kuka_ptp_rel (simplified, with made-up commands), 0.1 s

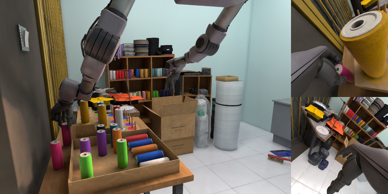R joints 27 -14 48 -22 -40 15, 625 -130 184, 0 0 -100, 100 0 0, 96, tips 15 -12 123, 26 105 124, 5 106 125, -16 106 122, -40 102 103. L joints -15 30 71 6 -25 42, 334 556 105, 0 0 -100, -86 -51 0, 34, tips 15 -22 125, 22 -70 126, 5 -71 126, -11 -40 66, -27 -38 59. Torso joints 732. Base. Camera -616 455 420, 93 -30 -20, -31 -95 -2

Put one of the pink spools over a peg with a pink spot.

L: PTP_REL {A1 -2.54, A2 2.24, A3 4.86, A4 0.44, A5 -2.60, A6 2.32}
L: GRIP(18.6)
L: SET_thumb({thumb_x 0.8, thumb_y -6.4, thumb_z -0.7})
L: SET_index({index_x -0.1, index_y 3.7, index_z 0.3})
L: SET_middle({middle_x 0.0, middle_y 3.3, middle_z -0.8})
L: SET_ring({ring_x 0.1, ring_y 0.0, ring_z -2.1})
L: SET_little({little_x 0.2, little_y 0.0, little_z -1.1})
